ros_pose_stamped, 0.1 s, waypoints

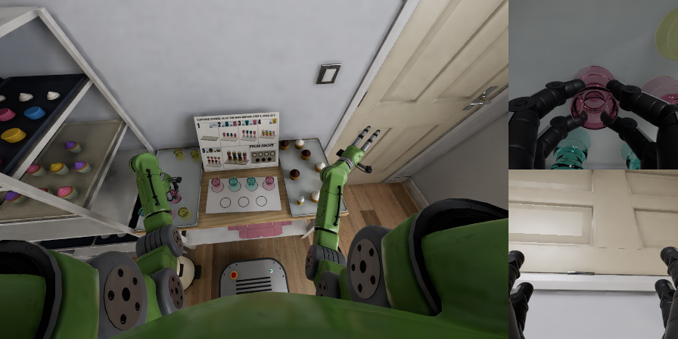R 555 -530 253, 61 -79 -5, -10 -1 -99, 126, tips 18 -75 146, 18 73 147, -18 74 147, -18 -73 147. L 492 360 55, 0 0 -100, -100 0 0, 19, tips 19 19 146, 18 -15 146, -18 -15 146, -18 17 146. Base. Camera 103 -6 815, 54 -5 -84, -9 -100 0
right_pose: {position: {x: 0.5548, y: -0.5303, z: 0.2528}, orientation: {x: -0.264, y: 0.676, z: -0.660, w: 0.194}}
right_gripper: {position: 0.1261}
right_thumb: {thumb_x: 0.0184, thumb_y: -0.0746, thumb_z: 0.1464}
right_index: {index_x: 0.0184, index_y: 0.0732, index_z: 0.1466}
right_middle: {middle_x: -0.0184, middle_y: 0.0736, middle_z: 0.1467}
right_ring: {ring_x: -0.0184, ring_y: -0.0733, ring_z: 0.1466}
left_pose: {position: {x: 0.4924, y: 0.3604, z: 0.0551}, orientation: {x: 0.706, y: -0.708, z: 0.000, w: 0.002}}
left_gripper: {position: 0.0189}
left_thumb: {thumb_x: 0.0186, thumb_y: 0.0194, thumb_z: 0.1459}
left_index: {index_x: 0.0184, index_y: -0.0155, index_z: 0.1463}
left_middle: {middle_x: -0.0184, middle_y: -0.0153, middle_z: 0.1458}
left_ring: {ring_x: -0.0184, ring_y: 0.0175, ring_z: 0.1463}
base: {forward: 0.0000, left: 0.0000, turn_left: 0.000}

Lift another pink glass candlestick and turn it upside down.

right_pose: {position: {x: 0.5562, y: -0.5281, z: 0.2532}, orientation: {x: -0.263, y: 0.676, z: -0.660, w: 0.196}}
right_gripper: {position: 0.1235}
right_thumb: {thumb_x: 0.0184, thumb_y: -0.0658, thumb_z: 0.1465}
right_index: {index_x: 0.0184, index_y: 0.0676, index_z: 0.1465}
right_middle: {middle_x: -0.0184, middle_y: 0.0676, middle_z: 0.1466}
right_ring: {ring_x: -0.0184, ring_y: -0.0674, ring_z: 0.1465}
left_pose: {position: {x: 0.4924, y: 0.3606, z: 0.0573}, orientation: {x: 0.706, y: -0.708, z: 0.000, w: 0.002}}
left_gripper: {position: 0.0049}
left_thumb: {thumb_x: 0.0183, thumb_y: 0.0125, thumb_z: 0.1433}
left_index: {index_x: 0.0184, index_y: -0.0014, index_z: 0.1412}
left_middle: {middle_x: -0.0184, middle_y: -0.0039, middle_z: 0.1415}
left_ring: {ring_x: -0.0184, ring_y: 0.0033, ring_z: 0.1408}
base: {forward: 0.0004, left: 0.0000, turn_left: 0.000}
